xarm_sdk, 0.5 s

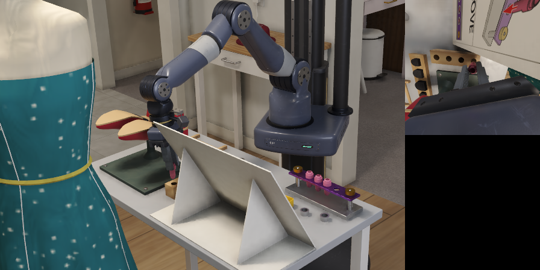R 597 -206 901, 1 14 -99, 99 -11 -1, 21. Camera 2017 480 1663, -85 -35 -40, -36 93 -6
arm.set_servo_cartesian([597.2, -206.1, 901.2, -179.6, -8.0, 83.9])
arm.set_gripper_position(161)

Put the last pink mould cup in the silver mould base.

arm.set_servo_cartesian([592.3, -176.1, 993.6, -179.8, -7.9, 82.4])
arm.set_gripper_position(123)
